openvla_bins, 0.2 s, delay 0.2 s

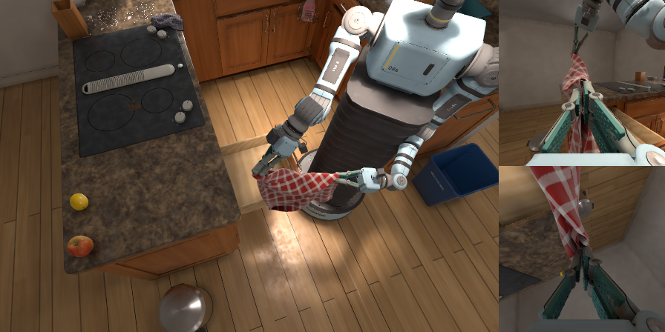R 33 8 844, -54 67 50, 14 66 -74, 3. L 319 45 983, -99 -7 -16, -1 -90 44, 3. Camera 1970, 0 -44 -90

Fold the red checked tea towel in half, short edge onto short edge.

128 129 128 142 113 135 12 127 129 129 128 128 128 0
